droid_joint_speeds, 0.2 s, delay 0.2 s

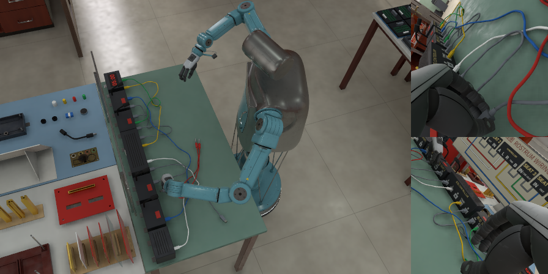R joints 50 82 -64 123 92 -25 -21, 423 -250 182, 19 23 -96, 62 73 29, 27, tips 16 26 124, 21 68 125, 4 68 125. L joints 30 50 -26 80 84 -63 -71, 496 354 46, 16 7 -98, -36 93 1, 10, tips 15 -34 124, 20 -59 125, 5 -60 125. Torso joints 347. Base. Camera 369 1172 1795, -3 -54 -84, -100 -2 4

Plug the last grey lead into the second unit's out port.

[0.00, -0.01, 0.00, -0.01, 0.00, 0.00, -0.01, 0.72, 0.000, 0.000, 0.000, 0.000, 0.000, 0.000, 0.000, 0.000, 0.000, 0.00, -0.01, 0.00, 0.00, -0.01, 0.01, -0.03, 1.00, 0.000, 0.000, 0.000, 0.000, 0.000, 0.000, 0.000, 0.000, 0.000, 0.000, 0.000, 0.000, 0.00]
